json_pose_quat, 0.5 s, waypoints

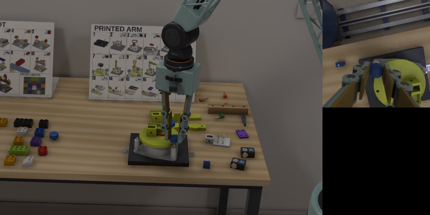R 520 -303 919, 0 0 -100, 94 -34 0, 30. Base. Camera 579 1164 1813, -1 -88 -48, -100 -1 4
{"arm": {"position": [0.520, -0.303, 0.919], "rotation": [0.001, 0.817, 0.576, 0.001], "gripper": 0.030}, "base": [0.000, 0.000, 0.000]}

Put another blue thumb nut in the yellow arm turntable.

{"arm": {"position": [0.521, -0.304, 0.913], "gripper": 0.017}}
